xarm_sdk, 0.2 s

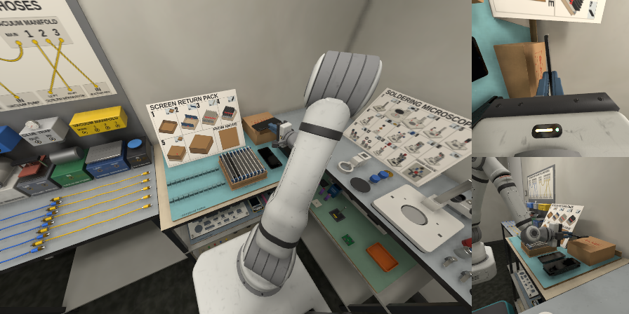R 534 -300 144, 98 6 -18, 17 8 98, 6. Base. Head -23 46. Camera -3 119 612, 64 -27 -72, -39 -92 0
arm.set_servo_cartesian([534.2, -299.8, 144.3, 100.2, 3.8, 94.3])
arm.set_gripper_position(45)
base.move(0.0, 0.0, 0.0)
head.move(-22.9, 46.4)

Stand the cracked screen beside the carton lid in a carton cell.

arm.set_servo_cartesian([526.3, -278.1, 149.2, 106.2, 8.2, 101.2])
arm.set_gripper_position(38)
